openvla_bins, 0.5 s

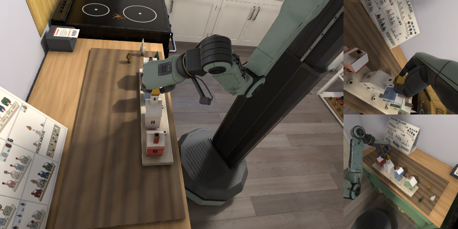R -54 -82 667, -16 17 97, -99 -1 -16, 13, tips 20 33 149, 20 77 150, 8 54 76, -13 52 67. Base. Camera 695, 15 -61 -78

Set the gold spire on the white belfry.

128 129 129 128 128 128 0 128 128 128 128 128 128 128 128 128 128 128 128 128 128 128
